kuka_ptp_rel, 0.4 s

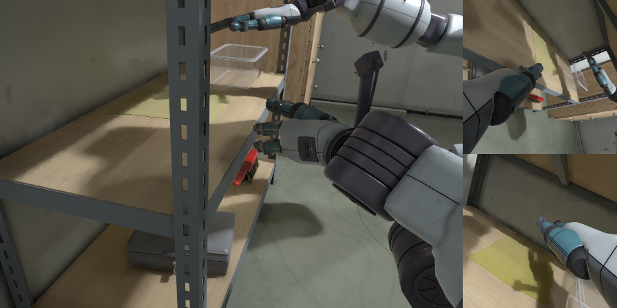R joints 8 40 30 133 62 -47 -4, 559 -396 563, 31 22 -92, 92 19 35, 35, tips 72 128 92, 37 177 120, 6 190 126. L joints 10 31 -21 141 63 -44 51, 340 -53 546, -29 -95 -11, -89 22 40, 35, tips 73 -128 92, 37 -177 119, 6 -189 126. Torso joints 142. Camera 359 517 757, 22 -86 -45, -96 -27 4

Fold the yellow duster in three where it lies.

R: GRIP(34.6)
L: PTP_REL {A1 -0.35, A2 -0.37, A3 0.52, A4 1.55, A5 -1.78, A6 -0.64, A7 1.79}
